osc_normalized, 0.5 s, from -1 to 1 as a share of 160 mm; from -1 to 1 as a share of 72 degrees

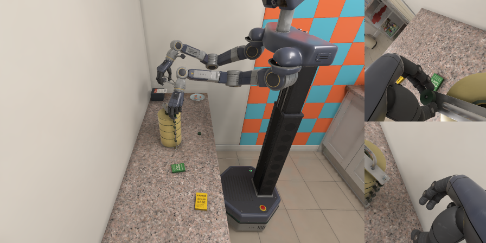R 639 -168 344, 0 0 -100, 77 64 0, 42, tips 15 19 125, 24 75 125, 6 75 125, -10 40 66, -21 39 60. L 570 103 259, 1 0 -100, -30 -95 0, 17, tips 15 -28 124, 24 -59 125, 7 -61 125, -10 -43 56, -22 -42 51. Base. Camera 474 1012 872, 4 -81 -58, -100 -3 -3

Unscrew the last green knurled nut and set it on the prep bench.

[0.000, 0.002, 0.000, 0.000, 0.000, 0.000, 0.13, 0.000, 0.000, 0.000, 0.000, 0.000, 0.000, 0.000, 0.000, 0.000, 0.000, 0.000, 0.000, 0.000, 0.000, 0.000, 0.001, 0.002, 0.002, 0.003, 0.004, 0.114, 0.95, 0.000, 0.000, 0.000, 0.000, 0.000, 0.000, 0.000, 0.000, 0.000, 0.000, 0.000, 0.000, 0.000, 0.000, 0.000, 0.000, 0.000, 0.000]
